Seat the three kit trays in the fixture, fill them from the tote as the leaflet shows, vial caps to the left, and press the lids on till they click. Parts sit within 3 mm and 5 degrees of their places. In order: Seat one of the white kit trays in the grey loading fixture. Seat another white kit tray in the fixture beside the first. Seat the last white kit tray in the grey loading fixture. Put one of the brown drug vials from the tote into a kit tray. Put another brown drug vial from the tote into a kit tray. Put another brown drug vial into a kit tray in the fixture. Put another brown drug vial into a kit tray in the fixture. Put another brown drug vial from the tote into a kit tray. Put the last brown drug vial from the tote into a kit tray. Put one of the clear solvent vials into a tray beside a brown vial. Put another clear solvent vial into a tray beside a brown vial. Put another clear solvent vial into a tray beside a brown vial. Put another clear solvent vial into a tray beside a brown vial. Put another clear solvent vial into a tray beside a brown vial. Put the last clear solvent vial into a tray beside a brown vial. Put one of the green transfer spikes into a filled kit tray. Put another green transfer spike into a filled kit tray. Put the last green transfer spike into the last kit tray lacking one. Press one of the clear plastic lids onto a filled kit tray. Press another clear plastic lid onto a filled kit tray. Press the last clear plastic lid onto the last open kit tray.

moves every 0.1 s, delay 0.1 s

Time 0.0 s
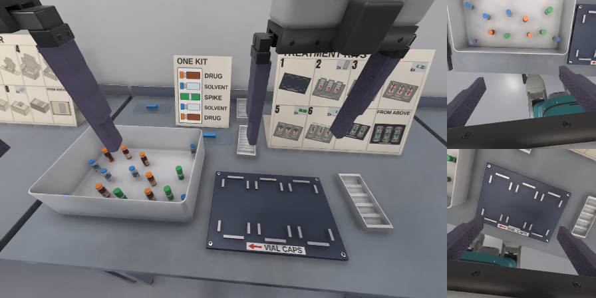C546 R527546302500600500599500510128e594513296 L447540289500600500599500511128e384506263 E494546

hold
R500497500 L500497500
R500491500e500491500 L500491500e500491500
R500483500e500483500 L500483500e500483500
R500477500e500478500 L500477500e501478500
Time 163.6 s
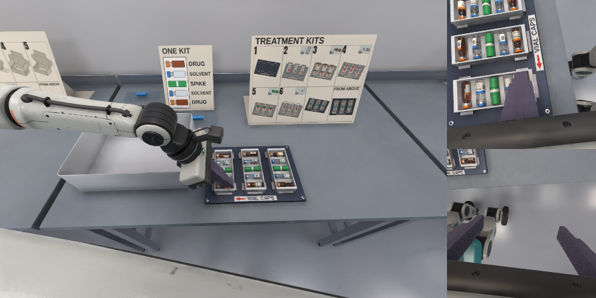C552 R589544271500600500598500482128e631512219 L503613307550587501502500400000e396540302 E510552

L500502503500500500500
L500502503
hold
L500501500
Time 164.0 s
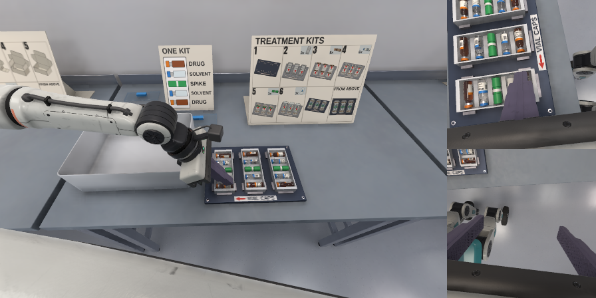C552 R589544271500600500598500482128e631512219 L503613308550587501502500400000e396540302 E510552

L500497500
L500494500
L500494500
hold
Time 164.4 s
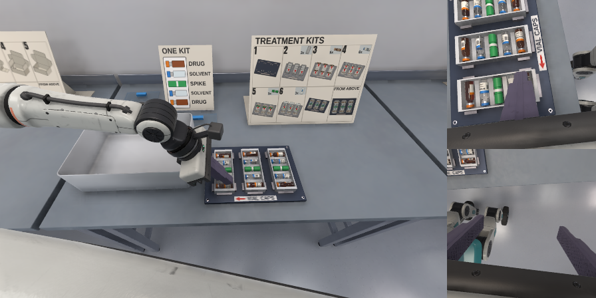C552 R589544271500600500598500482128e631512219 L503612308550587501502500400000e396540302 E510552

hold
hold
L500494500
L502489503
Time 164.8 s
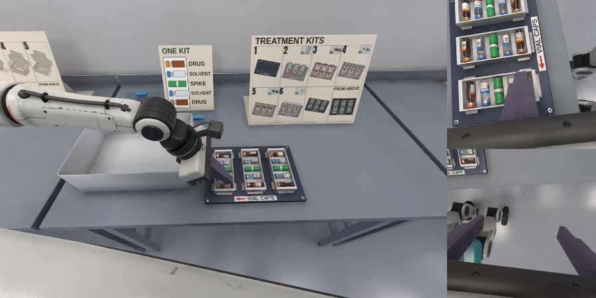C552 R589544271500600500598500482128e631512219 L503611308550587501502500400000e396539302 E510552

L511488514500500497500
L522490526500500495500
L530495537500500493500
L535500542501500491500e523509512
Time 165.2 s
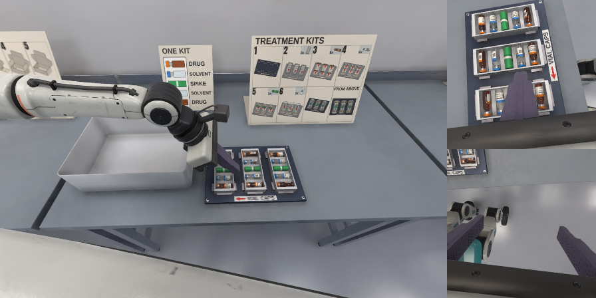C552 R589544271500600500598500482128e631512219 L508607314553585501502500400000e399539304 E510552

L532506539501500492500e524511511
L526509533501500493500e521514508
L517509523501499495500
L508509512
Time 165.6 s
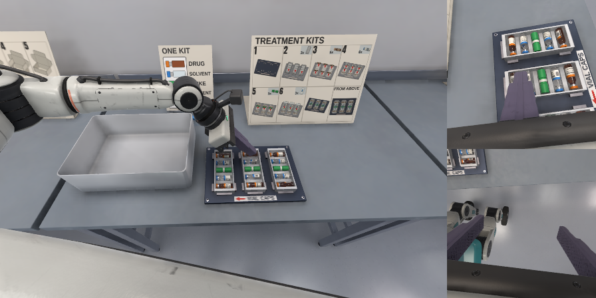C552 R589544271500600500598500482128e631512219 L523609332563578501502500400000e409544308 E510552

L503506505
hold
L500500500
hold
